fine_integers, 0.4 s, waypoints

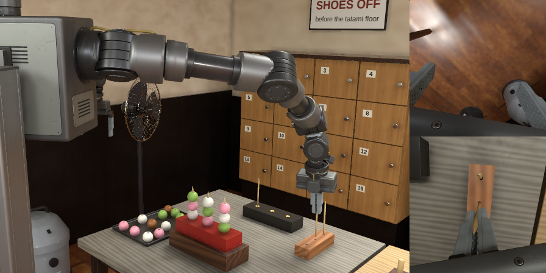R 379 -762 134, 15 -8 -98, -31 -95 3, 4. L 650 44 277, 0 0 -100, 0 100 0, 110. Camera -961 -617 658, 96 14 -23, 15 -99 1
37900,-76185,13401,30365,-4852,2561,387,65030,4415,27660,-9,-31409,-4,11000

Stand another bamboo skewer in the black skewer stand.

43784,-71934,15775,30433,-4847,2643,9,65017,4475,27659,150,-31410,4,11000
